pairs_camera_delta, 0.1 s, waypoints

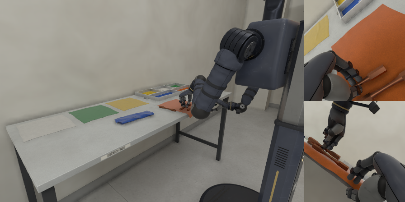R 424 56 1266, -78 47 41, -54 -84 -6, 13, tips 15 33 124, 24 61 125, 6 61 125, -10 41 66, -21 39 59. L 241 34 1214, 0 96 28, 75 19 -64, 4, tips 15 -36 125, 23 -54 125, 6 -55 125, -10 -43 56, -22 -41 51. Base. Camera 1211, 0 -96 -29

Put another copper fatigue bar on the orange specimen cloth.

R: position x=+0 y=+0 z=+0 rotation rx=+0.0 ry=+0.7 rz=-0.5 grip=-1 thumb thumb_x=+0 thumb_y=+1 thumb_z=+0 index index_x=+0 index_y=-1 index_z=+0 ring ring_x=+0 ring_y=+0 ring_z=+0 little little_x=-1 little_y=+0 little_z=+0 | L: position x=+15 y=-5 z=+14 rotation rx=+0.1 ry=+0.1 rz=+0.1 grip=-4 thumb thumb_x=+2 thumb_y=-18 thumb_z=-6 index index_x=-2 index_y=+9 index_z=-4 middle middle_x=+0 middle_y=+8 middle_z=-4 ring ring_x=+0 ring_y=+0 ring_z=+0 little little_x=+0 little_y=+0 little_z=+0 | base forward=+1 left=+0 turn_left=+0.0
